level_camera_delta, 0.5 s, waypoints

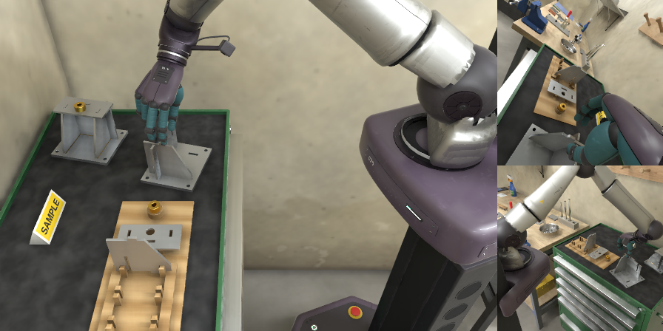R -166 587 715, -12 99 -10, -30 -13 -95, 37, tips 15 20 124, 24 73 126, 6 73 125, -10 40 66, -21 39 60. Base. Camera 720, 0 69 72, 100 0 0

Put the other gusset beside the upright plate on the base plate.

R485486299512472489501t500500500i500500500m500500500r500500500l501500499 B500500500
